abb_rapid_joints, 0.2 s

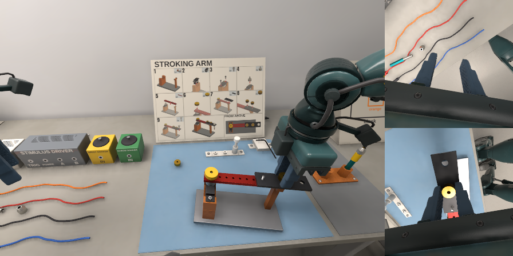R joints -25 136 29 131 -59 61 152, 332 -227 991, 0 0 -100, -99 12 0, 22. L joints 106 72 -84 120 105 -105 -3, 362 307 1043, 1 -1 -100, -80 -60 0, 40. Torso joints 359. Base. Head -6 37. Camera 116 -8 1301, 79 -8 -60, -10 -100 0
T_ROB_R: MoveAbsJ [-25.2,136.3,28.7,131.1,-59.4,60.8,151.8], vmax, fine, tool0;
T_ROB_R: g_MoveTo 22.1;
T_ROB_L: MoveAbsJ [105.8,71.8,-84.4,119.7,104.7,-104.6,-3.1], vmax, fine, tool0;
T_ROB_L: g_MoveTo 40.3;
Set_torso [358.9];
Set_base [0.0,0.0,0.0];
Set_head [-5.7,37.2];

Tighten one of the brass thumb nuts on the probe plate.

T_ROB_R: MoveAbsJ [-27.6,133.0,32.3,131.3,-61.9,64.2,126.4], vmax, fine, tool0;
T_ROB_R: g_MoveTo 35.6;
Set_head [-5.8,37.2];
